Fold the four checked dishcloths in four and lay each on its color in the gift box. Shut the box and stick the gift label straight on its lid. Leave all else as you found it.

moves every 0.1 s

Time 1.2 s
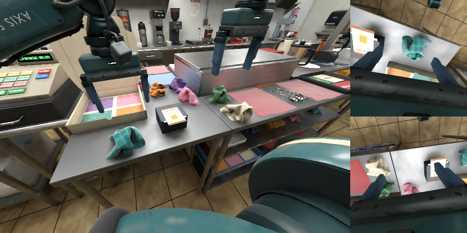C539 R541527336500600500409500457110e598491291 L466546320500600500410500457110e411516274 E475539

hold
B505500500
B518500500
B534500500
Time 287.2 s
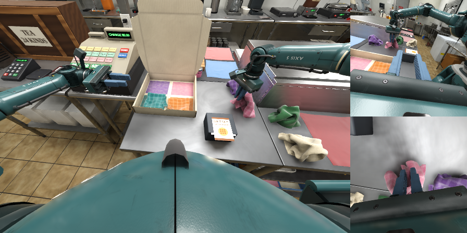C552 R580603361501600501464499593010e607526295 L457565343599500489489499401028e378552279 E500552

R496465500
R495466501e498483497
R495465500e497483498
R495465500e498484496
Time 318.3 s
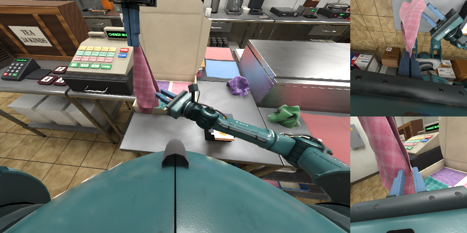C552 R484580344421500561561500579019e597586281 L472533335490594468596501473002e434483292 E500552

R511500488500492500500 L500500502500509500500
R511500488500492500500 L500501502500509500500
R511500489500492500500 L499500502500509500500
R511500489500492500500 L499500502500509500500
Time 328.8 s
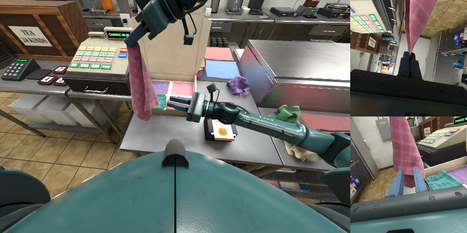C552 R494580332405501531531500595022e611574278 L468532340418556511487501401002e455481289 E500552

hold
hold
hold
hold
hold
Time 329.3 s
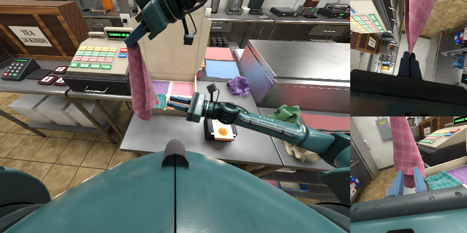C552 R494580332405501531531500595022e611574278 L468532340418556511487501401002e455481289 E500552

hold
hold
hold
hold
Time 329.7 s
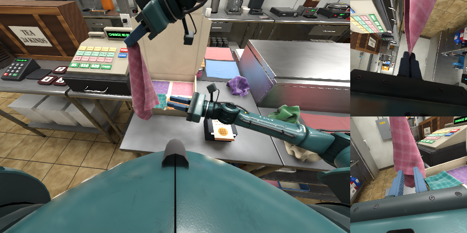C552 R494580332405501531531500595022e611574278 L468532340418556511487501401002e455481289 E500552

hold
hold
hold
hold
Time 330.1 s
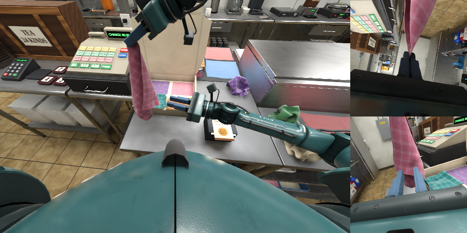C552 R494580332405501531531500595022e611574278 L468532340418556511487501401002e455481289 E500552

hold
hold
hold
hold
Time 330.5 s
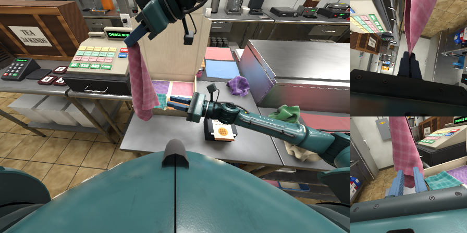C552 R494580332405501531531500595022e611574278 L468532340418556511487501401002e455481289 E500552

hold
hold
hold
hold
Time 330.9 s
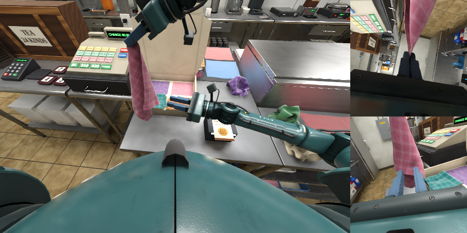C552 R494580332405501531531500595022e611574278 L468532340418556511487501401002e455481289 E500552

hold
hold
hold
hold
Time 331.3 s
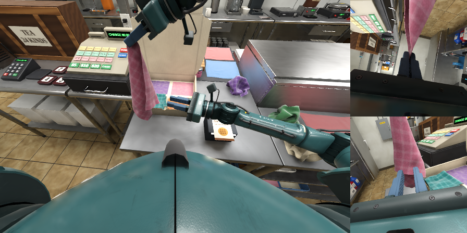C552 R494580332405501531531500595022e611574278 L468532340418556511487501401002e455481289 E500552

hold
R499500500500501500508
R497500498500507500500 L501500502500500499500
R495500496499513500500 L501499505
R494500495499515499500 L501499507500499499500
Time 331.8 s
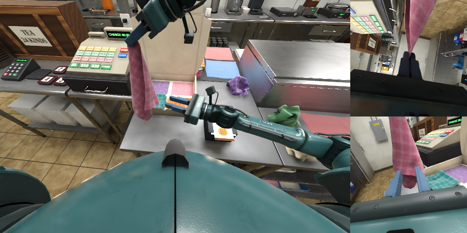C552 R493580331408501540540500592030e610577276 L468532341418557511487501401002e456481290 E500552

R493499495499516499500 L501499507500499499500
R493499495499516500500 L502499507500499499500
R494500494499516500500e483526489 L502498507500499499500
R495500494499516499500e480527489 L501499507500499498500
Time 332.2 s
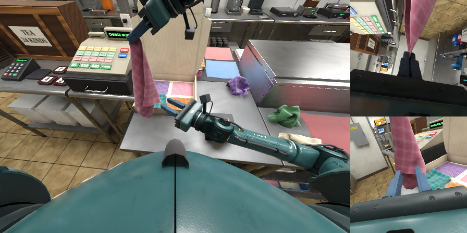C552 R490580329421502561561501579030e605586272 L469532344419558510489501401002e457483291 E500552

R495500495499516499500e477526491 L501499507500499498500
R494500495500516500500 L501499506500499499500
R494500494500515500500 L501498506500499499500
R495501494499516499500 L501498507500498499500
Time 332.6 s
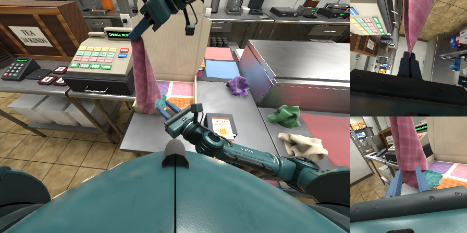C552 R488580326437504578578501563030e593598268 L469531347420560508491501400002e458485293 E500552

R495500494499515499500 L501499507
R497500496499509500500e482507503
Re500492517 L501500501500500499500
Re507485523
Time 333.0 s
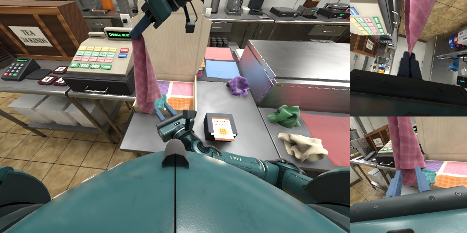C552 R487580325449505586586501551030e586601270 L469531349421561507492501400002e459486294 E500552

Re506484523
R498500501500502500510e499488519 L499500500
R494500502499508500500e481501511
R490501504499513499500
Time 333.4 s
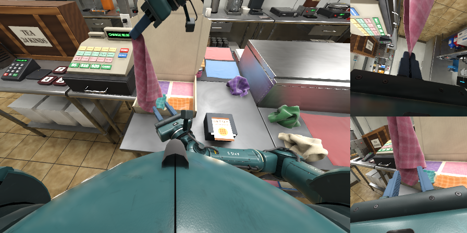C552 R485580325453505588588502547040e583597277 L469531349421561506493501400002e458486294 E500552

R488501504499515499500 L499500501
R489501503499516500500
R489501502499516500500 L501499501
R489501502499516499500 L501499501
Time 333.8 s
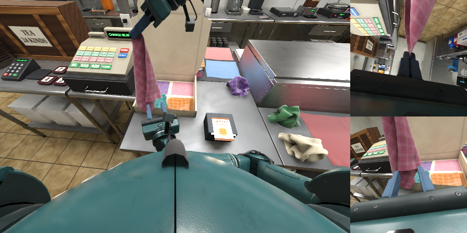C552 R480581327475507597597502525040e565603276 L469531349421561506493501400002e459487294 E500552

R488501502499516499500
R488500502499516499500 L500500501
R489501502499515500500 L500500502
R489501502499515500500
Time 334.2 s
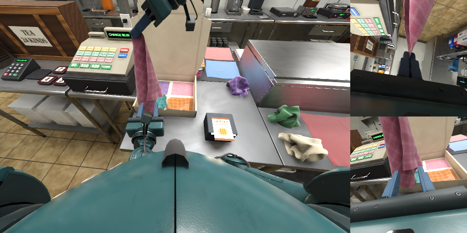C552 R475581328499508600600501501040e546604274 L469531350421561506493501400002e459487294 E500552

R489501501499516499500e462490503
R490500500499514499500e468486508 L500500500500499499500
Re483491506
R499500500500502500500
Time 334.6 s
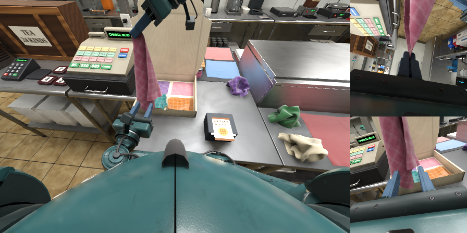C552 R472581328517509598598500483040e534600275 L470531350422562506494501400002e459487294 E500552

hold
hold
hold
hold
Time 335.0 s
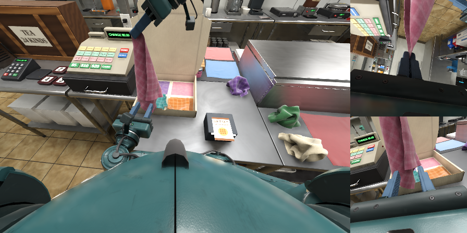C552 R472581328518509598598500482040e533600275 L469531350422562506494501400002e459487294 E500552

hold
hold
hold
hold
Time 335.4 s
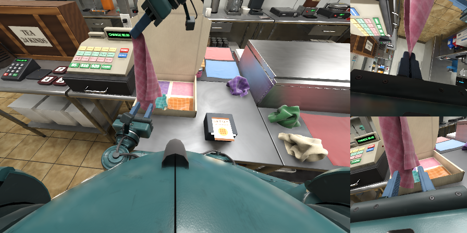C552 R472581328518509598598500482040e533600275 L469531350422562506494501400002e459487294 E500552

hold
hold
hold
hold
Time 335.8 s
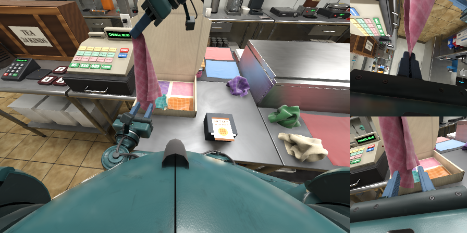C552 R472581328518509598598500482040e533600275 L469531350422562506494501400002e459487294 E500552

hold
hold
hold
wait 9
R501500505498502501503
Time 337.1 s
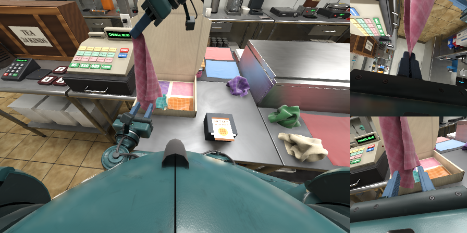C552 R472581328518509598598500482040e533600275 L469531350422562506494501400002e459487294 E500552

R502500511496504501500
R503500513496504501495
R503501512496504501500
R503500512496505501500
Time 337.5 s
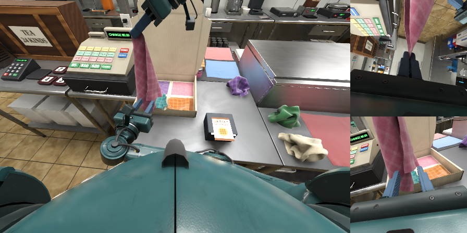C552 R473581333523515596597500476038e531599276 L469531350422562506494501400002e459487294 E500552

R503500511497505500500
R502500507498502500500
hold
hold
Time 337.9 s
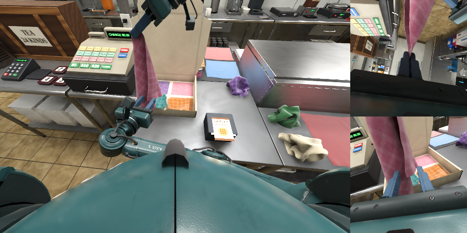C552 R474581336527518595596500472038e529597276 L469531350422562506494501400002e459487294 E500552

hold
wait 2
R500500501500500500488
R499500503
R500500504
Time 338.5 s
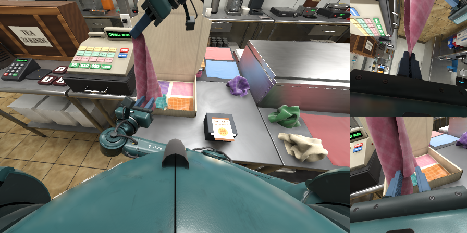C552 R473581337527518595596500473026e529597277 L469531350422562506494501400002e459487294 E500552

R500500504500500500488
R501501504
R500501504
R501501504
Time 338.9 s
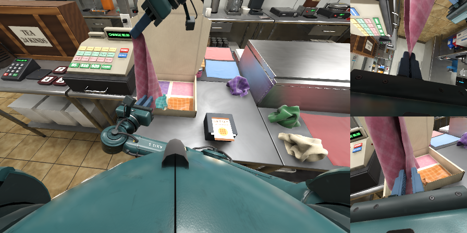C552 R474582338527518595596500473014e529597277 L469531350422562506494501400002e459487294 E500552

R500500504500500500493
R500500503500500500493
hold
R499500501500500500495
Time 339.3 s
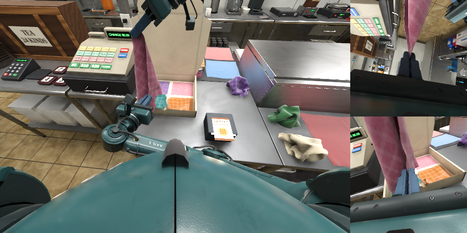C552 R474582339527518595596499473004e529597277 L469531350422562506494501400002e459487294 E500552

hold
R499500501
R499500501
R500500501
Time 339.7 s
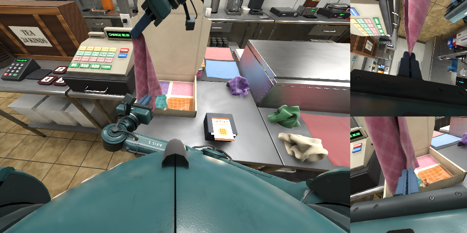C552 R473582340527518595596499473002e529597278 L469531350422562506494501400002e459487294 E500552

hold
hold
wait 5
Re502495509
Re505487520
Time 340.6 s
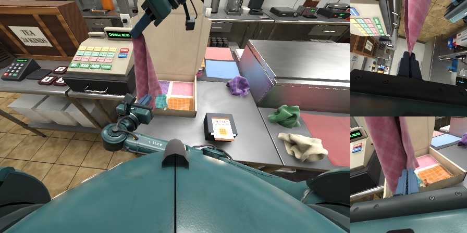C552 R473582340527518595596500473002e529596279 L469531350422562506494501400002e459487294 E500552

Re507482526
Re506480526
Re504478525
Re503477523
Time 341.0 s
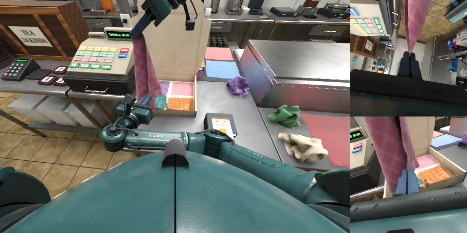C552 R473582340527518595596499473002e532587290 L469531350422562506494501400002e459487294 E500552

Re503480519
R503499500500495500500e512486516 L499501499500501499500
R505497499500488500500e525493514 L499501497499501498500
R507497498500485500500 L499502496499501498500
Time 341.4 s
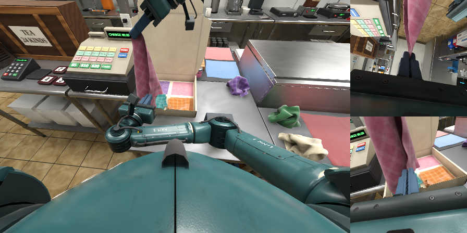C552 R475581340519518597598499481002e538581298 L469531349423563506493501400002e458487294 E500552

R508498497500485500500 L500502496500501498500
R508498497500485500500 L499502496500501497500
R507498497500484500500 L498502496500500497500
R507498497500484500500 L499502496500500497500
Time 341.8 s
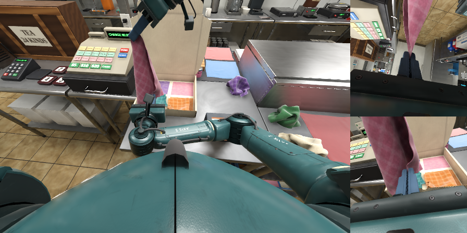C552 R478580339496518598600499504002e553581300 L469532347425566507492501400002e455485293 E500552

R507498497500485500500 L499502496500501497500
R508497497500485500500 L499502496499501497500
R507497496500485500500 L499502496499501497500
R508497496500485500500 L499502496500501497500
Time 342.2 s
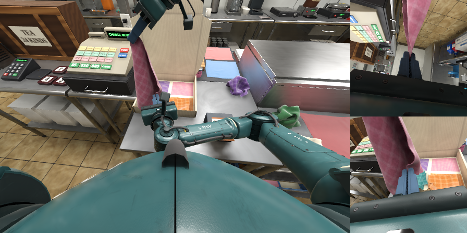C552 R481579337474518595596499527002e569578301 L468533346428569507491500400002e452484293 E500552

R509498496500484500500 L499502496500501497500
R508498497499485499500 L499502496500500497500
R508497498498486498500 L498501495499500496500
R508496498497486498500 L497501494499500495500
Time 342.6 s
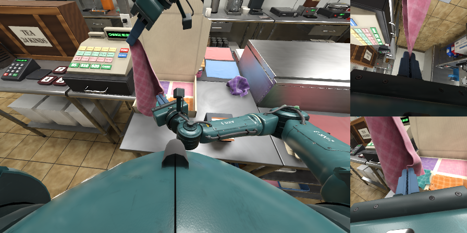C552 R484578336456519588589499545002e584572300 L468534344431572507490501400002e448482292 E500552

R508496497497486498500 L497500494499500495500
R508496497497487497500 L497500495500500495500e490494495
R508497497497487497500 L497501495500500495500
R509497497497486497500 L497501495499500495500
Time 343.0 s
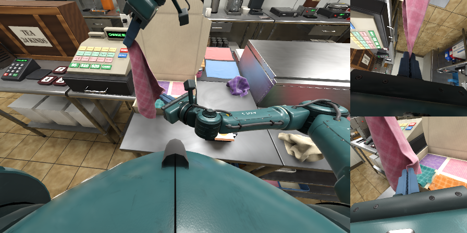C552 R489577334438526574577498564002e597563297 L466534341437578507490501400002e443480290 E500552

R509497497497486497500 L498501495499500495500
R509497497497487498500 L498500495500500495500
R509497496497487498500 L497500494500500495500
R510497496497486497500 L497500494499500495500
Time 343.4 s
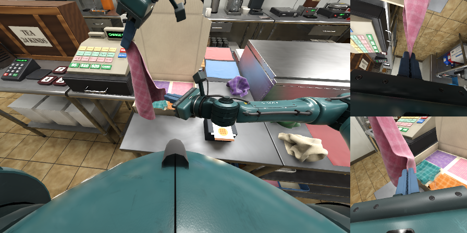C552 R493575333426531560562499578002e608552293 L465534339443582506490501400002e438479289 E500552

R510496496497486497500 L498501494499500495500
R508494495497488495500 L497501494499500494500
R506493495496490492500 L496502493499500493500
R505492494496490491500 L496502492499500492500
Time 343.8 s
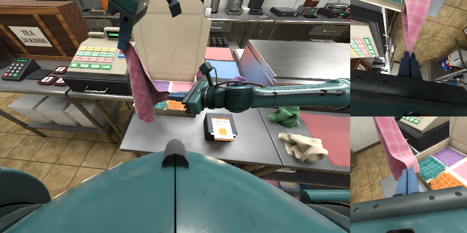C552 R496573331419540544547499588002e612535291 L464535336451587505490500400002e432478287 E500552

R506492493496490491500 L497502492499500492500
R507491493497491491500 L497502492499500492500
R507491493497491491500 L497502492499500492500
R506491494497492492500 L497501492499500493500
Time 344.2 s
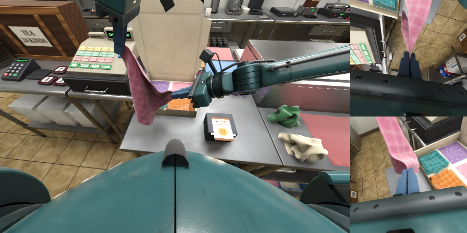C552 R499569327420552529533498594002e606507288 L462536333462592504491500400002e424479285 E500552

R507490497498493492500e464438484 L497501493500501493500
R507491497497492492500e473457485 L497501494500501493500
R507492494496491492500e484474488 L497501493499500493500
R508491493497492490500e489480488 L497502493499500492500
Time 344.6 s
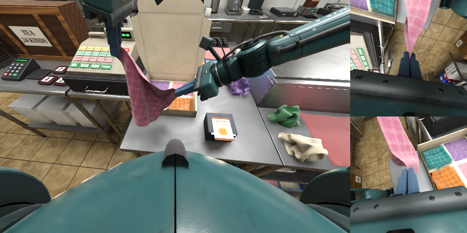C552 R502565326423562518522499598002e595487282 L461536330472596503490501401002e417480283 E500552

R507489490497495487500e486477484 L495505492499500490500
R505487488497496485500e481474481 L494508489498500489500
R504485488498496484500e477474479 L494509488498500489500
R505484489498496485500e476475479 L495509489499500489500e475509489
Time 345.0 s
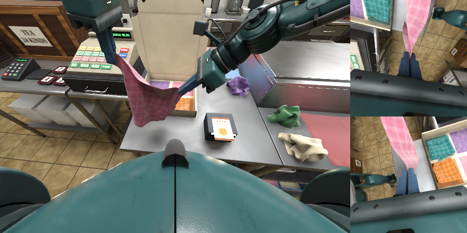C552 R505559321437577510514499599002e587476274 L459539325487599501490500400002e406483280 E500552

R506484488498496485500e477478479 L495509489499500488500
R505485488498497485500e479482482 L494510489499500489500
R501487489498499486500e480486485 L493512491499500490500
R500489489498500486500e481489488 L494513492499500491500
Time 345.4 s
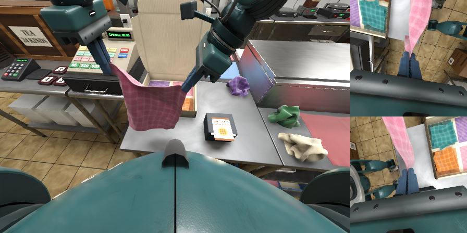C552 R507553316455589505511499599002e578468266 L456544321504600500490501400002e395489275 E500552

R499489489498500486500e482492489 L494513492498500491500
R499489488498500486500e483493491 L494513491499500491500
R499489489499499487500e485494493 L494513491499500490500
R499491491499499489500e488496496 L495510492499500492500
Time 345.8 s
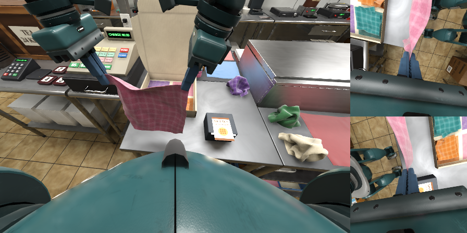C552 R506548311475597503510499599002e570465262 L454549317518598498491500400002e385496271 E500552

L497505496
hold
R501500500
R500500500500500500500
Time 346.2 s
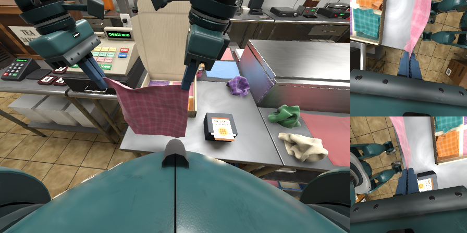C552 R506546310480598502510500599002e568464262 L453551316521598498491500400002e383498270 E500552

L500500500
hold
hold
hold
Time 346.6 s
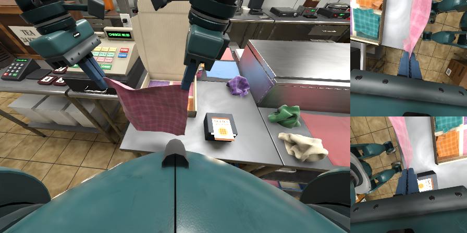C552 R506546310480598502510500599002e568464262 L453551316521598498491500400002e383498270 E500552

hold
hold
hold
hold
